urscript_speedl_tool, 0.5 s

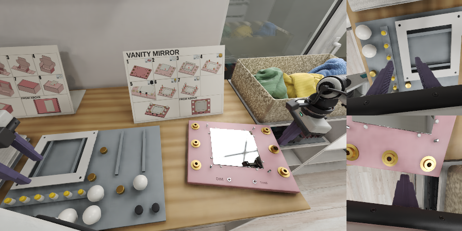R 428 492 327, -2 100 0, 9 0 100, 0. L -399 401 177, 0 100 -1, -12 1 99, 56. Base. Camera 514, 0 73 69, 100 0 0

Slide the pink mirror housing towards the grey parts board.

speedl(in_tool([0.015, 0.000, 0.000, 0.00, 0.00, 0.00]), a=5) # right
rq_move(249) # right
speedl(in_tool([0.000, 0.000, 0.000, 0.00, 0.00, 0.00]), a=5) # left
rq_move(143) # left
set_base([0.000, 0.000, 0.000])
